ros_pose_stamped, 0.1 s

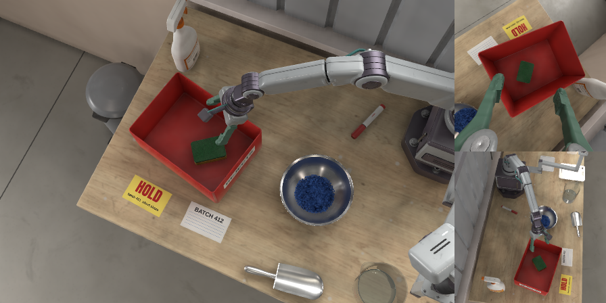R 568 267 258, 37 20 -91, 60 -79 7, 90. Camera 276 649 1525, 18 -24 -95, -91 -41 -7
pose: {position: {x: 0.5679, y: 0.2673, z: 0.2581}, orientation: {x: -0.923, y: -0.318, z: -0.212, w: 0.033}}
gripper: {position: 0.0902}

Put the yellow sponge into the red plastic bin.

finished: true
